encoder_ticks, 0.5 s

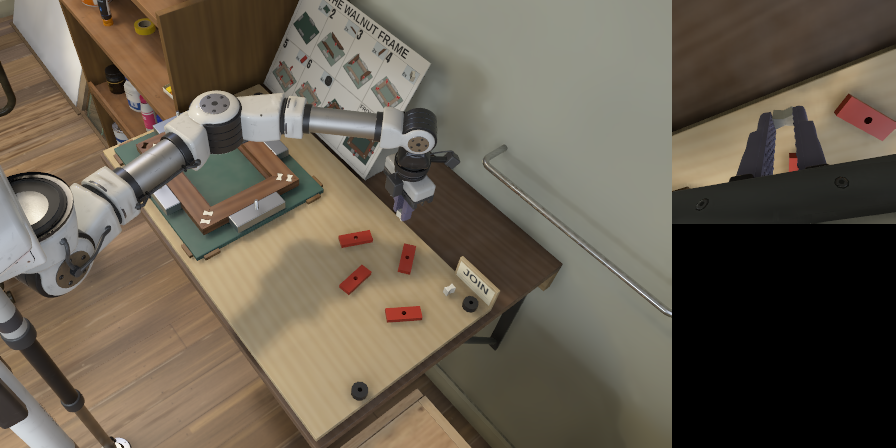R joints -23 91 91 65 89 90 145, 877 -102 64, 0 0 -100, -12 -99 0, 18. Torso joints 688. Base. Camera 260 -658 1028, 39 49 -78, 82 -58 5
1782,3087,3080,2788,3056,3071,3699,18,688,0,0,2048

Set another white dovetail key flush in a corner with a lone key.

1779,3103,3071,2790,3045,3087,3698,10,688,0,0,2048
